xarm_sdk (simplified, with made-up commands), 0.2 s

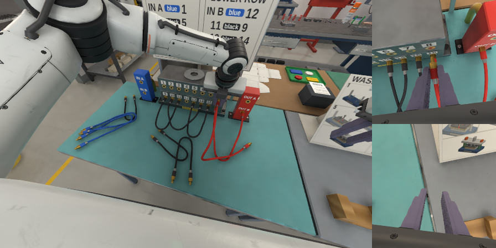R 440 -445 1029, 26 -13 -96, -44 -90 0, 30. L 576 -55 990, 40 -4 -92, -11 -99 0, 15. Base. Head 10 52. Camera 144 13 1365, 61 11 -79, 17 -98 0
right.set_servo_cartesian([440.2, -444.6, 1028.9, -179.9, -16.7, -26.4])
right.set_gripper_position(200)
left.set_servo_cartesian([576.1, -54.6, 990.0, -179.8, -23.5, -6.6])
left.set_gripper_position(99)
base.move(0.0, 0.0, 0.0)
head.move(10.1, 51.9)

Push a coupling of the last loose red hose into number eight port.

right.set_servo_cartesian([440.2, -444.6, 1028.9, -179.9, -16.7, -26.3])
left.set_servo_cartesian([582.1, -55.0, 990.7, -179.9, -23.9, -6.7])
left.set_gripper_position(0)
head.move(10.0, 51.8)
